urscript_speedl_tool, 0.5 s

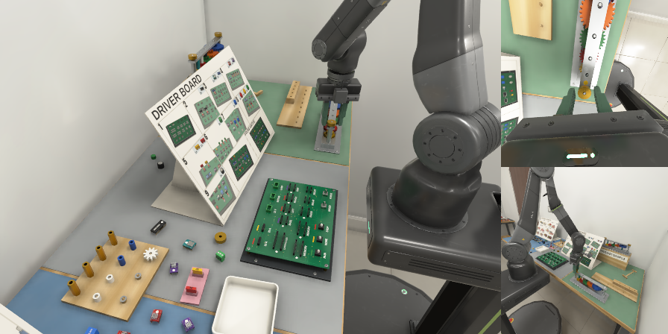R 238 480 828, 0 100 0, 100 0 -1, 35. Camera 1372, 0 62 79, 100 -1 0

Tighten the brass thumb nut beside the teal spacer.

speedl(in_tool([-0.001, 0.002, 0.001, 0.00, 0.00, -1.93]), a=5)
rq_move(173)
